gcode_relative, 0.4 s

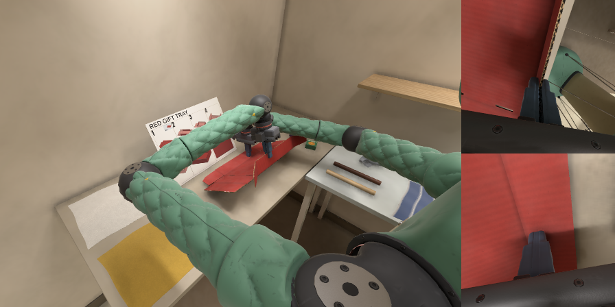R 875 -91 18, -19 -8 -98, 89 41 -21, 0. L 667 -59 161, -28 -15 -95, -86 -39 31, 2. Base. Camera 50 420 701, 73 -36 -58, -42 -91 3

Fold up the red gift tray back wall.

T2 G91 G1 X-21.6 Y-10.1 Z-31.6 A3.2 B-7.1 C0.0 S0.4
